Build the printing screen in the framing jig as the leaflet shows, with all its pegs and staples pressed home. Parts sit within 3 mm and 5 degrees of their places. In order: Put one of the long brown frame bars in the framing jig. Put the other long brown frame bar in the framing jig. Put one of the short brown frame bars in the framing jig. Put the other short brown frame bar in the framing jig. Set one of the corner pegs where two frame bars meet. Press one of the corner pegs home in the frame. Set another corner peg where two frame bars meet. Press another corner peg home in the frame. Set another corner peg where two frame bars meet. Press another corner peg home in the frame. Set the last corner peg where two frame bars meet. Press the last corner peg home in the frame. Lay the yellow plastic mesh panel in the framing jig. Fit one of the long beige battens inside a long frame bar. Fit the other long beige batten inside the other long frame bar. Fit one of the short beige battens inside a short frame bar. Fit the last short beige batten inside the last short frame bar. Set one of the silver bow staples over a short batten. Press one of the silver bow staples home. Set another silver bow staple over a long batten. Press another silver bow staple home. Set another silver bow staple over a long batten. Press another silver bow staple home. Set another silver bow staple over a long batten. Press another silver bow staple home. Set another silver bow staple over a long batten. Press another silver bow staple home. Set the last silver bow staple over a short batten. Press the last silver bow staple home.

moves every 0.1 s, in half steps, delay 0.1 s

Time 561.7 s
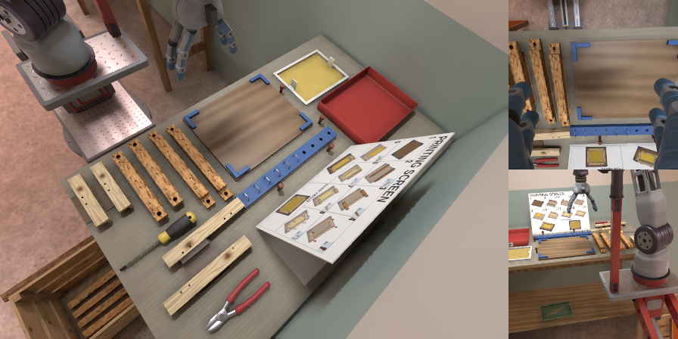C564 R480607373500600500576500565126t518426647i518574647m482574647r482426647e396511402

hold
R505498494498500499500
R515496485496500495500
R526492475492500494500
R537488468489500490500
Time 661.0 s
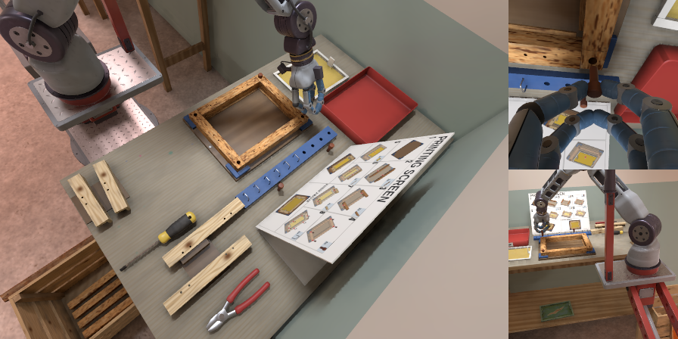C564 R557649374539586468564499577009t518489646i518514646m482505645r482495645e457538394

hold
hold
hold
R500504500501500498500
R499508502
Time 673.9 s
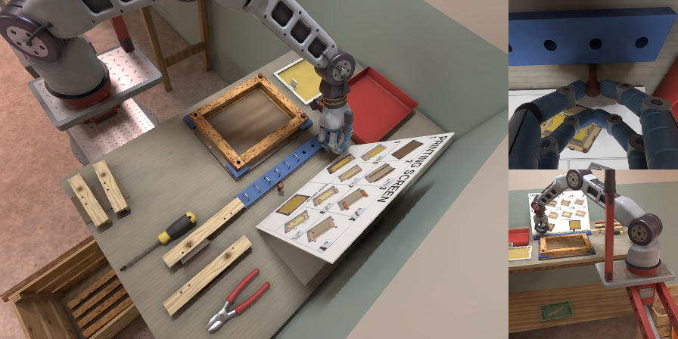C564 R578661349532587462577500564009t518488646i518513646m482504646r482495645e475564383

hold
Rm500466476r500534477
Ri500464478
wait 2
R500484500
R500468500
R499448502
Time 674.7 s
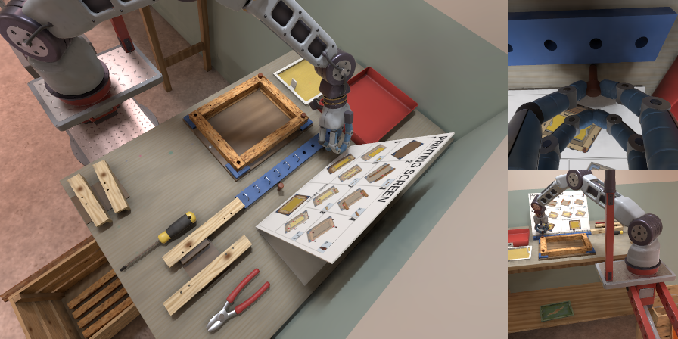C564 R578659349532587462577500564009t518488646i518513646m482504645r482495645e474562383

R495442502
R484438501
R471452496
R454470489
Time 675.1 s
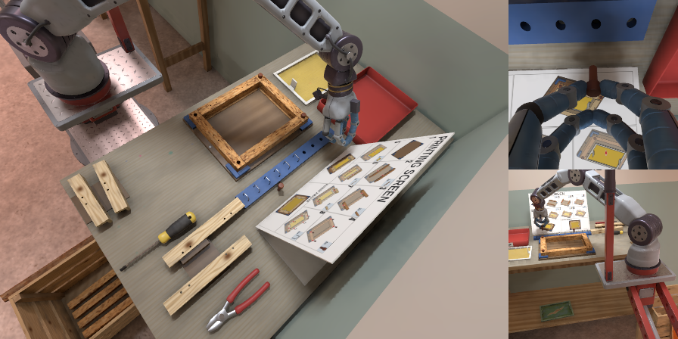C564 R576648349532587462577500564009t518488646i518513646m482504645r482495645e469554384

R442490485500500500500
R436498484
R436500484
R434500483498500499500
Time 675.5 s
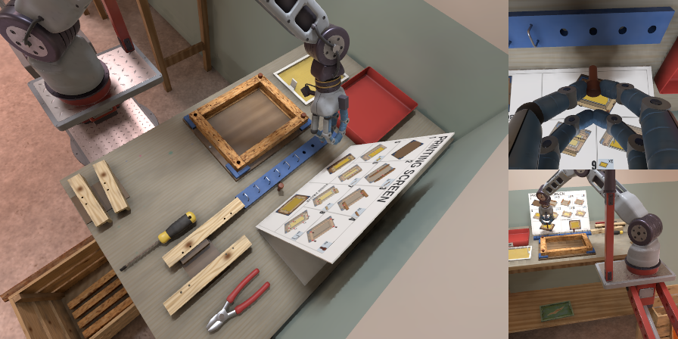C564 R564645346533587462576499564009t518488646i518513646m482504645r482495645e461544382

R435502482
R437502483
R439502484
R437500483
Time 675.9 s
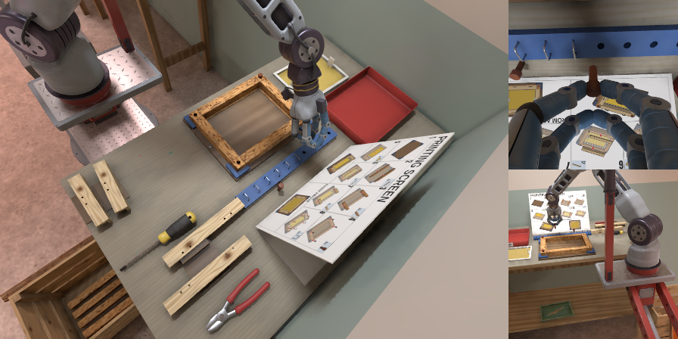C564 R551646342533586461576499565009t518488646i518513646m482504645r482495645e453536381

R436500480
R434500479
R433500481
R432500483500500500500
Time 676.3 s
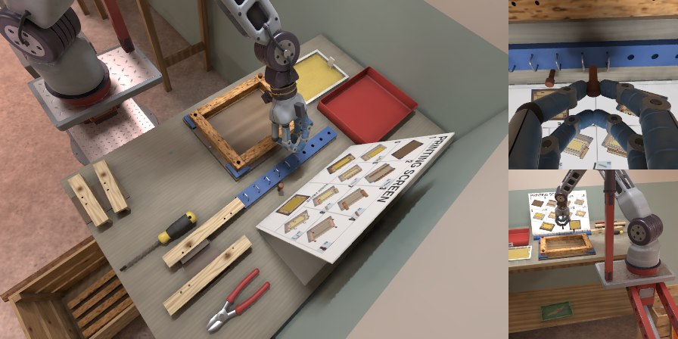C564 R537646338533586462576499565009t518488646i518513646m482504645r482495645e445529379

R433500485
R434498483
R435500482500502500500
R435500482
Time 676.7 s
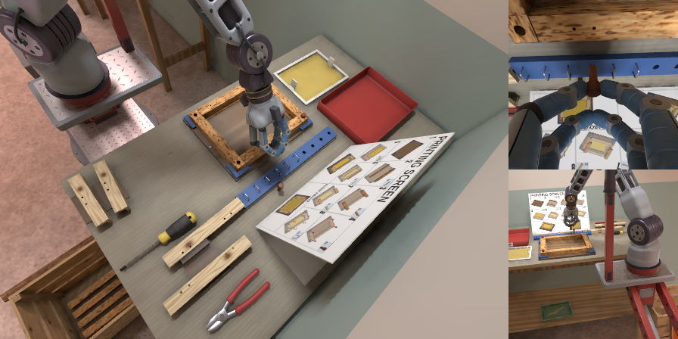C564 R523645335534586462576499565009t518488646i518513646m482504645r482495645e437524378

R435500482498500499500
R443500484
R450504487500500500500
R462510491
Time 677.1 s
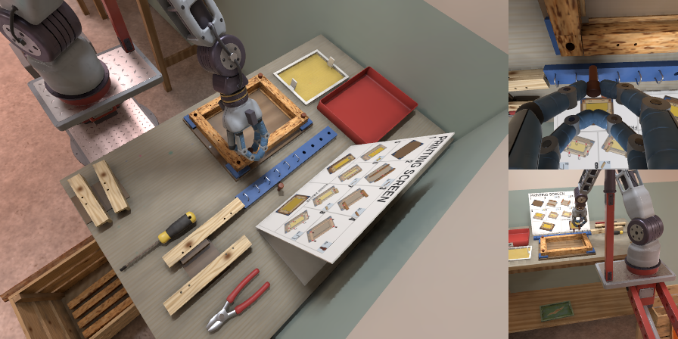C564 R510645331534585461576499565009t518488646i518513646m482504645r482495645e430520377

R472518492
R486520497
R496516500
hold
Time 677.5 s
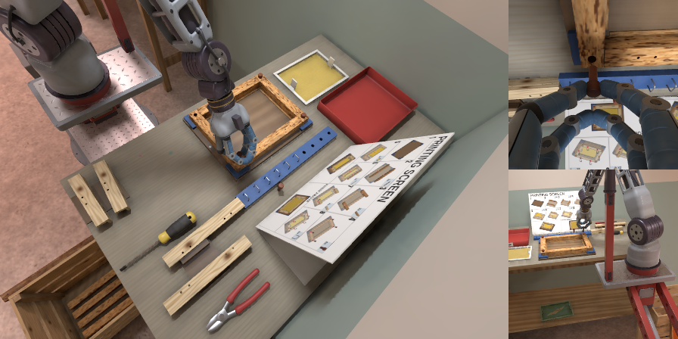C564 R505649330534585461576499564009t518488646i518513646m482504645r482495645e430520376

R500504500
hold
hold
hold
R499504502498500499500
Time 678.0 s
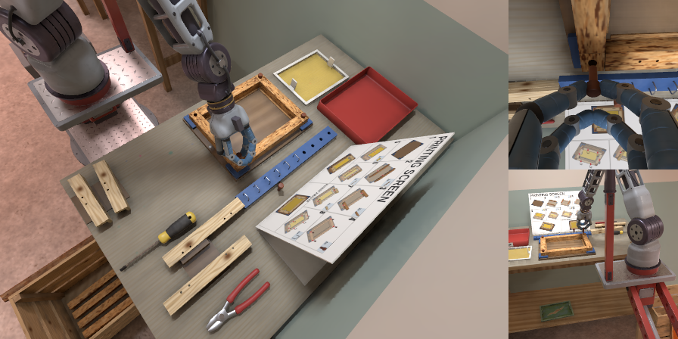C564 R505649330534586461577499564009t518488646i518513646m482504645r482495645e430521376

R499508502
R499510502
R499508502
R500508500
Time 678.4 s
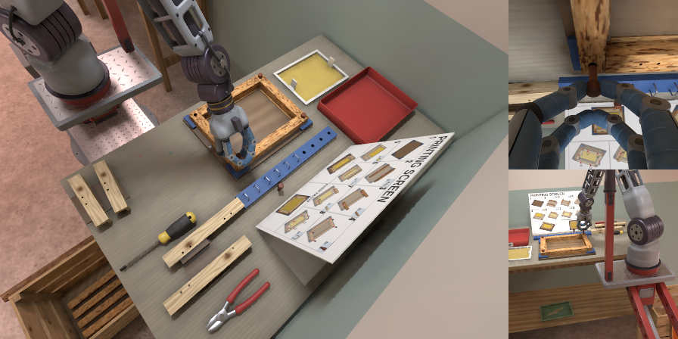C564 R505651330534585460577499564009t518488646i518513646m482504645r482495645e432521375

R500510500
R500510500
R500510500
R500508500
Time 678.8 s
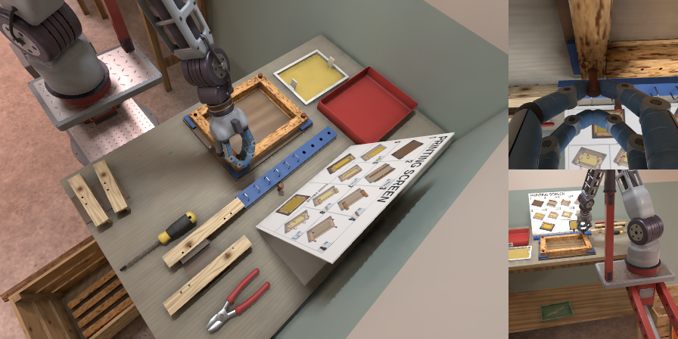C564 R505653330535585460577499564009t518488646i518513646m482504645r482495645e433522375

R500508500i500463477
hold
hold
hold
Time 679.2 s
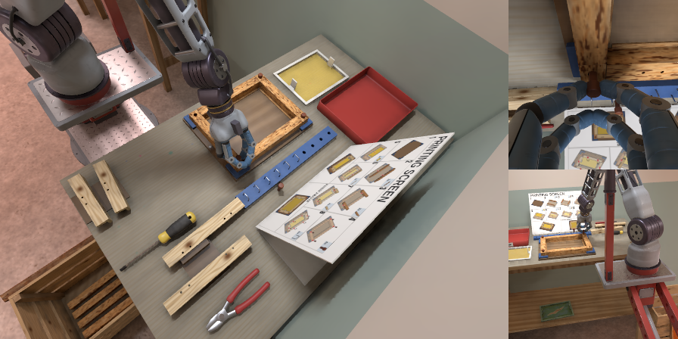C564 R505654330535585460577499564009t518488646i518513646m482504645r482495645e434523375

hold
R500506500
R500508500
R500510500
R500508500
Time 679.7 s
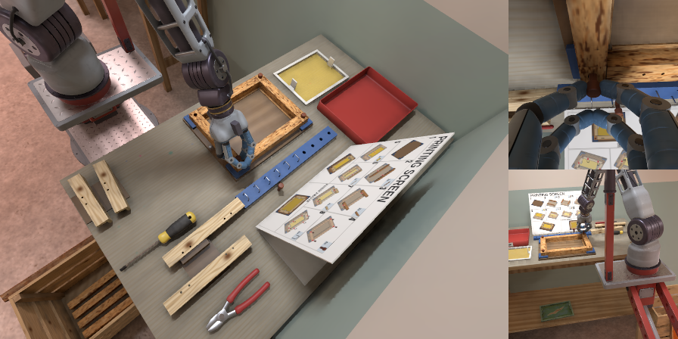C564 R505655330535585460577499564009t518488646i518513646m482504645r482495645e434523374

R500508500
R500508500
R500508500
R500510500
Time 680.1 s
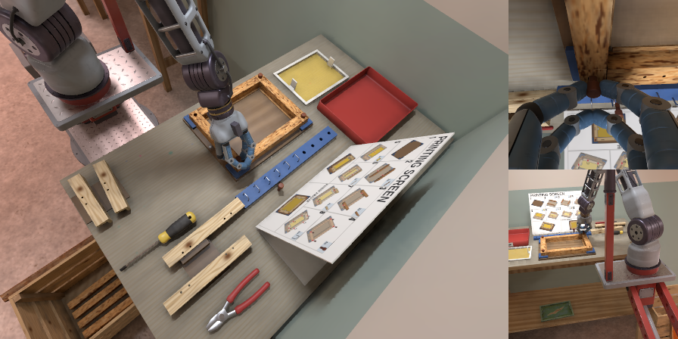C564 R505656330535585460577499564009t518488646i518513646m482504645r482495645e435523374

hold
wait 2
R500506500t500513494i500480491m500481490r500519490
R500504500t500501500i500499500m500499500r500501500
R500502500t500499500i500501500m500501500r500499500
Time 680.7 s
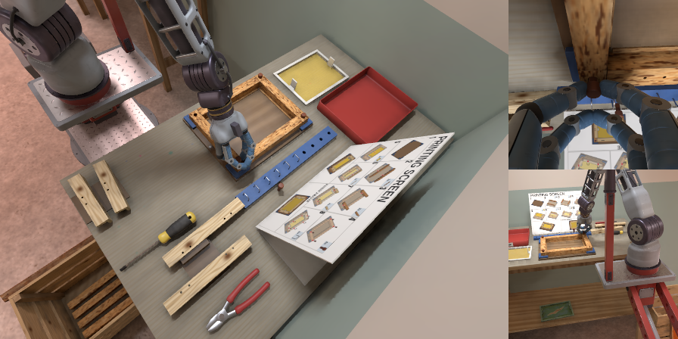C564 R505656330535585460577499564010t518488646i518514646m482505646r482494646e435523374

hold
R502496501t500499499m500500499r500500499
R503490499i500500499m500500499r500500499
R501484498t500496500i500504500m500504500r500496500
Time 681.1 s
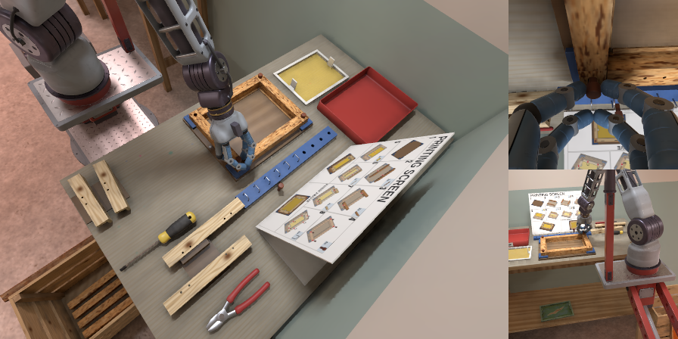C564 R505655330534585460577499564014t518485646i518516646m482507646r482492646e434523374

R500482500t501492500i500508500m500511500r500489500
R499482502t501493501i500506501m500512501r500489501
R500486500t501498501i500503501
Ri500499500
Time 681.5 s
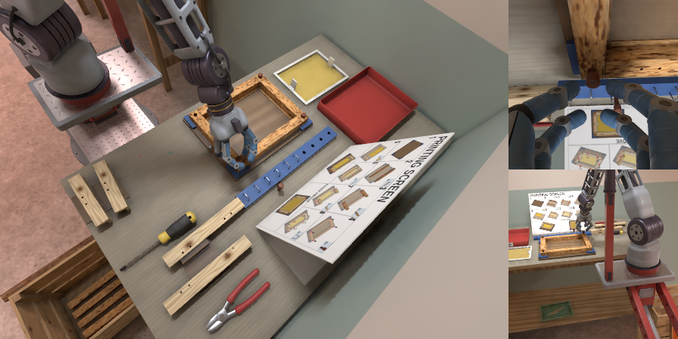C564 R505652330535585460576499564028t519478647i518522647m482518646r482482646e432522375

R500496500t500502500i500498500m500502500
Rr500499500
hold
Rt500502500i500498500m500498500r500502500
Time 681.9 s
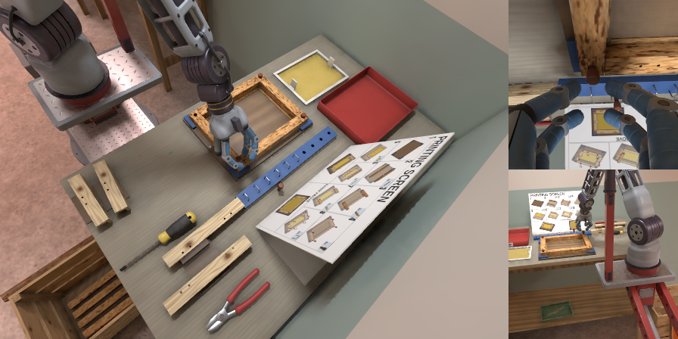C564 R505651330535585460577499564024t519480647i518520647m482520647r482480646e432521376

Rt500505500i500495500m500495500r500505500
Rt500505500i500495500
Rt500505500i500495500m500495500r500505500
Rt500505500i500495500m500495500r500505500
Rt500505500i500495500m500495500r500505500
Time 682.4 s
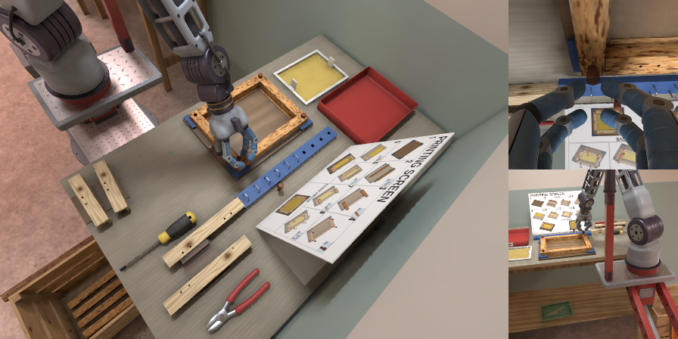C564 R505651330534585460577499564012t519486647i518515647m482514647r482486647e432521376

Rt500505500i500495500m500495500r500505500
Rt500505500i500495500m500495500r500505500
Rt500505500i500495500m500495500r500505500
Rt500504500i500495500m500495500r500505500
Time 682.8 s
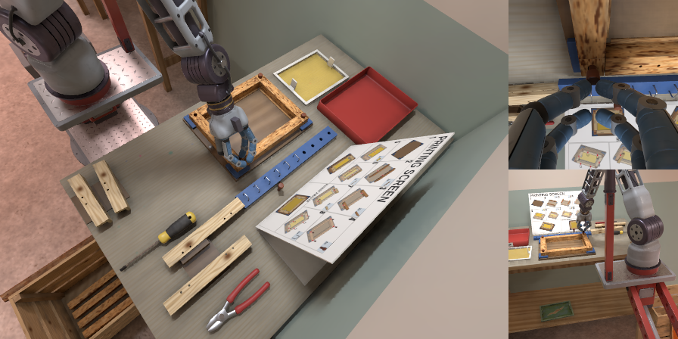C564 R505651330535585460577499564000t519493647i518509647m482508647r482492647e432521376

Rt500503498i500493497m500494497r500506497
Rt500516490i500475485m500477486r500523486
Rt500527481i500461470m500463471r500537471
Rt500532476i500455462m500458464r500542464
Rm500459466r500541466
hold
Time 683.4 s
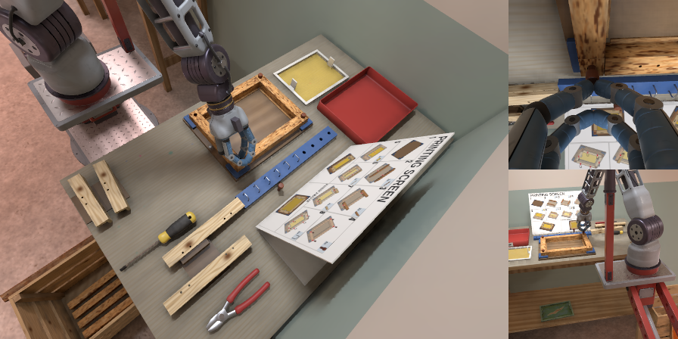C564 R505651330535585460576499564000t519494646i518508647m482505645r482496645e432521376

R499504497
R498506495
R498510495
R499514497
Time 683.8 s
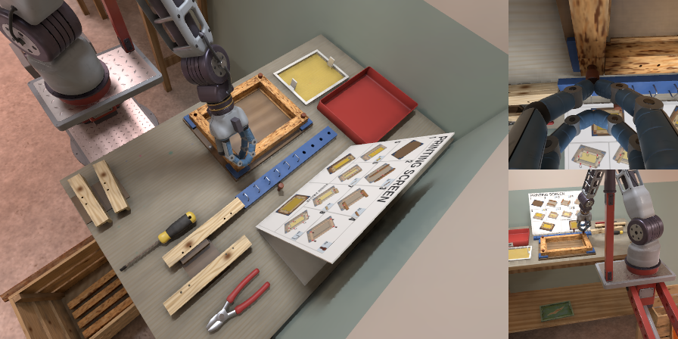C564 R505651330535585461576499565000t519494646i518509647m482505645r482496645e432521375

R498516499
R498518499
R499520497
R499518497
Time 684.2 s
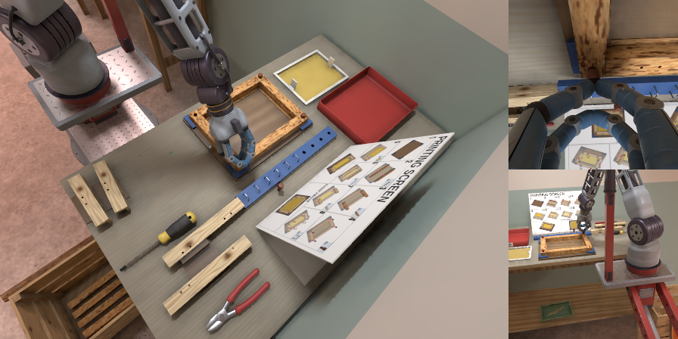C564 R505653330535585461576498564000t519495646i518509647m482505645r482496645e433522375

R499518497
R499518497
R499520497
R501522498
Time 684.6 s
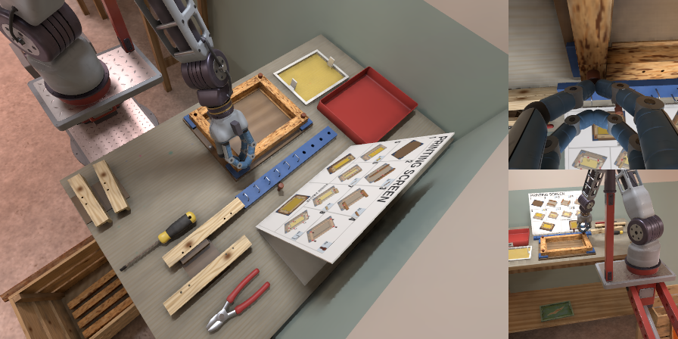C564 R505654330535585461577498564000t519495645i518510647m482505645r482496645e434523374

R501524498
R501524498
R500524500
hold
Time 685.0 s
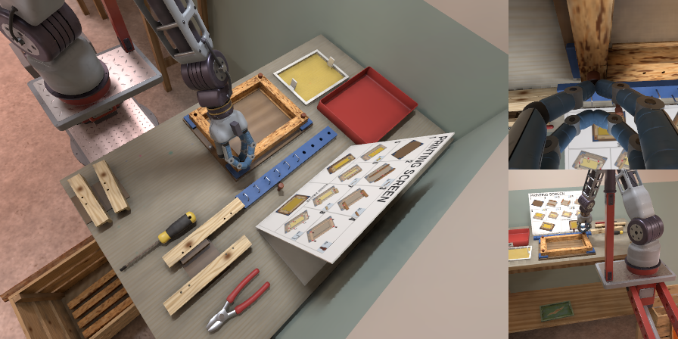C564 R505654330535585461577498564000t518495645i518510647m482505645r482496645e434523374

hold
R501508498t500530479i500455463m500460467r500540467
R504494497t500521487i500465476m500471479r500529479
R509476496t500500497i500490492m500495495r500505495
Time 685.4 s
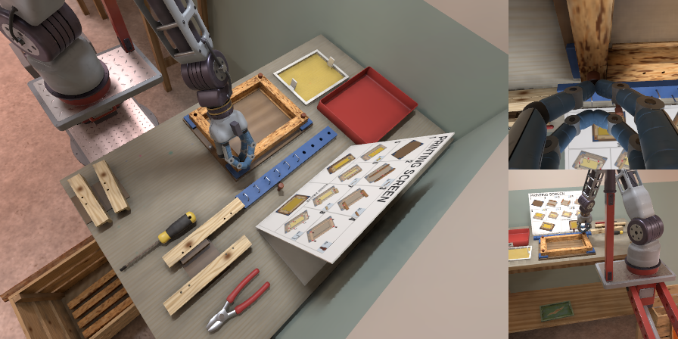C564 R505654330535585461577498564000t518495645i518509647m482505645r482496645e434523374

R517462493497502501500t500485501i500510499m500515501r500485501
R532470485500506500500t500483502i500515500m500517502r500483502
R546492481502510501500i500516503
R551504480502510501500t500495500i500508501
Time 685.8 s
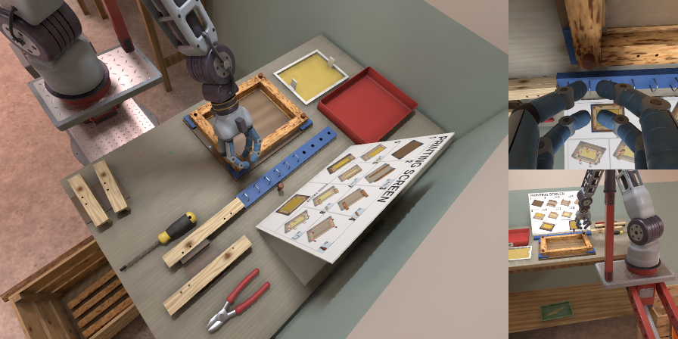C564 R510649328533585460578499562022t518480646i518518646m482518646r482483646e434523375

R551504480499510502500t500499500i500502501
R550504479499510502500t500501500
R550504479502510501500
R551504477502508501500
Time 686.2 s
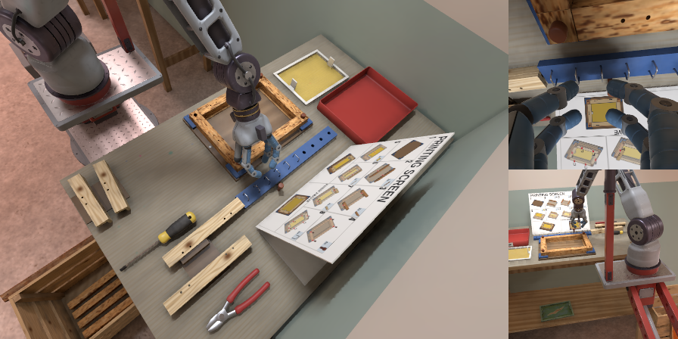C564 R520650323529586458583500556028t518478647i518522647m482522646r482478646e442529372

R551508475502508501500
R547512475500508500500
R541514474500506500500
R531516476
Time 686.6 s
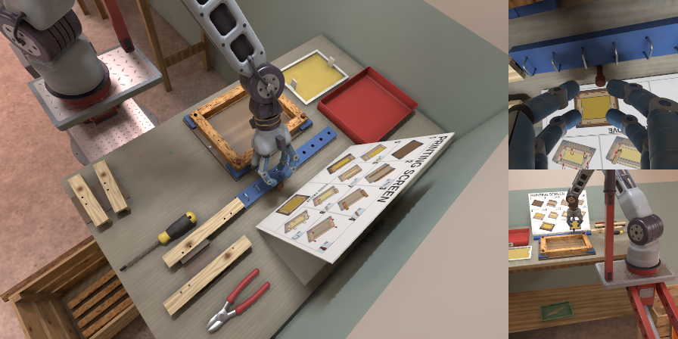C564 R530652318525587457586500551028t518478647i518522647m482522646r482478646e449535369

R520518479
R513514484
R511510488
R506506492
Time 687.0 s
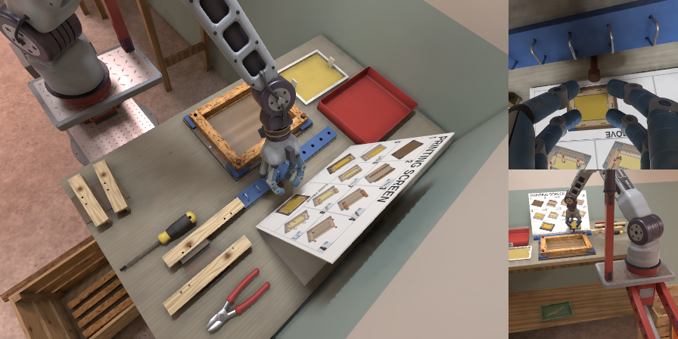C564 R535655314525587457586500550028t518478647i518522647m482522646r482478646e453539367

hold
hold
hold
R502508501
R502516501
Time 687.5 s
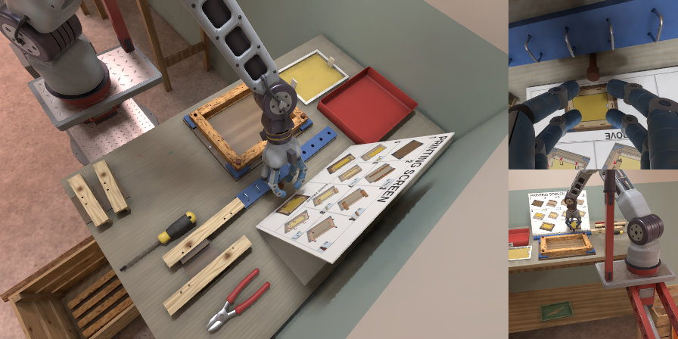C564 R535656313525587457586500551028t518478647i518522647m482522646r482478646e453540367

R502520501
R499518502
R499518502
R500514500
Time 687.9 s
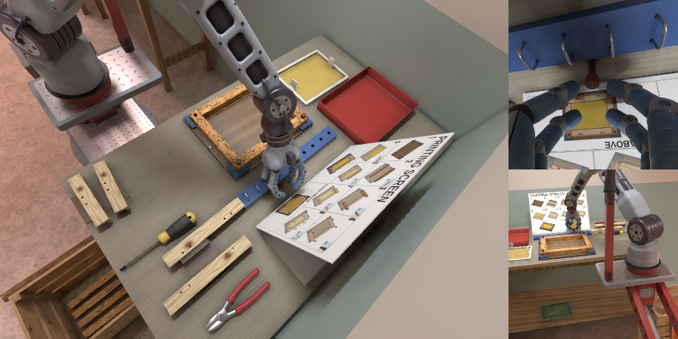C564 R535660314525587457586500551028t518478647i518522647m482522646r482478646e455542366

R500508500
hold
hold
hold
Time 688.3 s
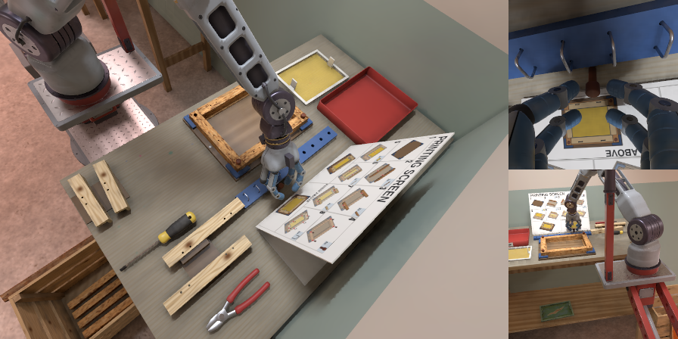C564 R535661314525587457586500551028t518478647i518522647m482522646r482478646e455542366

Rt500503500i500496500m500497500r500503500
R501500498t500505500i500494500m500495500r500505500
Rt500505500i500494500
Rt500505500i500494500m500495500r500505500
Rt500505500i500494500m500495500r500505500
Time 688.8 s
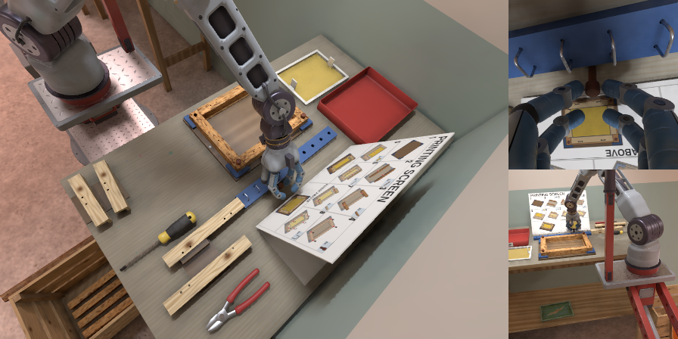C564 R535661314525587457586500551015t518484647i518516647m482517646r482483646e455542366

Rt500505500i500494499m500495500r500505500
Rt500499500i500499499m500495500r500505500
Rt500499499m500495500r500505500
Rm500495500r500505500
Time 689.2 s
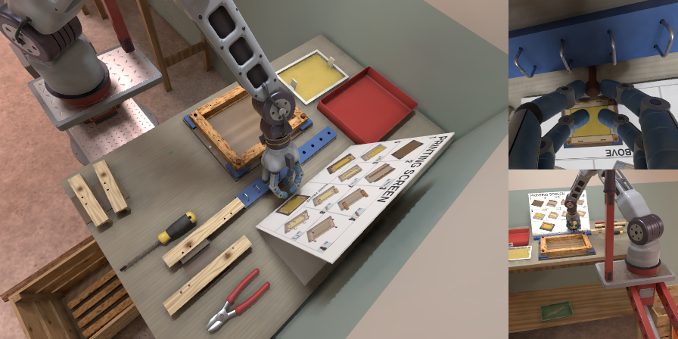C564 R535661314525587457586500551014t518484647i518514647m482511647r482489647e455542366

Rm500495500r500505500
Rm500495500r500505500
Rt500502500i500497499m500498499r500502499
Rt500505498i500492497m500494496r500506496
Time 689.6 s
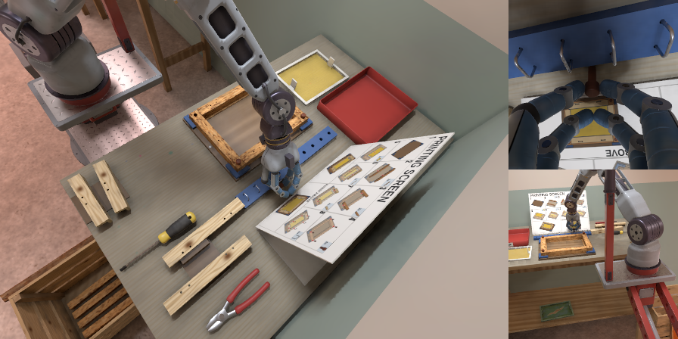C564 R535661314525587457586500551014t518484646i518514647m482507647r482493647e455542366

Rt500508497i500488495m500490494r500510494
hold
Ri500489496
hold
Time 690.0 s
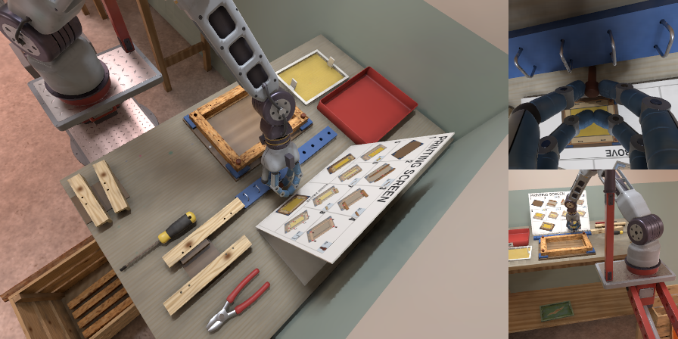C564 R535661314525587457586500551010t518486646i518512646m482506645r482495645e455542366

Rt500514494i500480491m500482491r500518491
Rt500522489i500469483m500471482r500529482
Rt500525487i500466479m500467478r500533478
Ri500466479
Rt500525486r500532478
Rm500468478
hold
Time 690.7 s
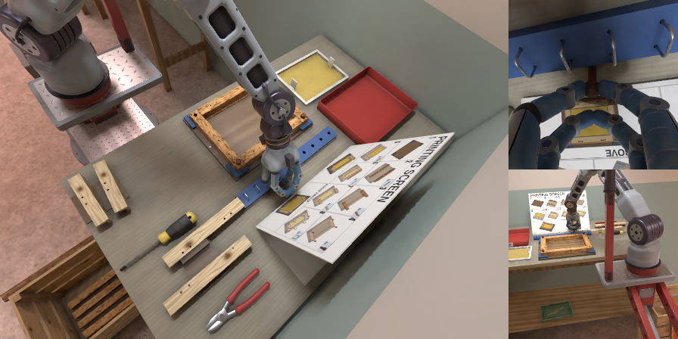C564 R535661314525587457586500551009t518487645i518512646m482505645r482495645e455542366

hold
R499484502
R499466502
R497448505
